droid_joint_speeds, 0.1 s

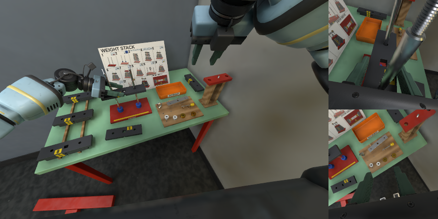R joints 128 33 -62 109 82 -115 -102, 507 -162 373, 42 -6 -91, -14 -99 0, 43. L joints 104 39 -78 64 -45 57 -73, 669 159 160, 19 -86 -48, -98 -21 0, 56. Torso joints 379. Base. Head -7 49. Camera 203 -9 518, 65 -8 -75, -12 -99 0

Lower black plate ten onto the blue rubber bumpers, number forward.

[0.00, 0.00, 0.00, 0.01, 0.00, 0.00, 0.01, 0.61, -0.36, -0.15, 0.08, -0.29, 0.02, -0.04, -0.41, 0.58, 0.000, 0.000, 0.000, 0.00, 0.00, 0.00]
